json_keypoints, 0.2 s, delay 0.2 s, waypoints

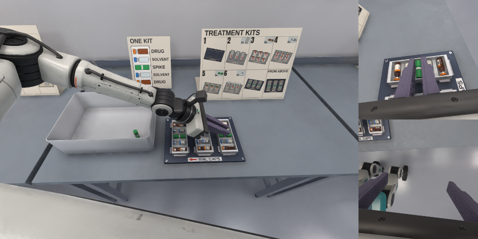R 290 -329 322, 0 0 -100, 0 -100 0, 128. L 450 -102 64, 17 -80 -58, -98 -22 1, 13. Base. Head 10 52. Camera 144 13 489, 60 11 -79, 17 -98 0
{"right": {"points": [290.0, -329.2, 442.0, 290.0, -255.2, 322.0, 290.0, -403.2, 322.0]}, "left": {"points": [429.5, -6.3, 133.4, 434.4, -105.3, 63.9, 466.3, -98.2, 63.7]}, "base": [0.0, 0.0, 0.000], "head": [0.174, 0.910]}

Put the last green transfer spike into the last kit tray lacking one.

{"right": {"points": [290.3, -329.0, 442.4, 290.3, -255.0, 322.4, 290.3, -403.0, 322.4]}, "left": {"points": [422.3, -1.3, 158.9, 434.1, -95.9, 84.3, 465.3, -86.4, 84.3]}}
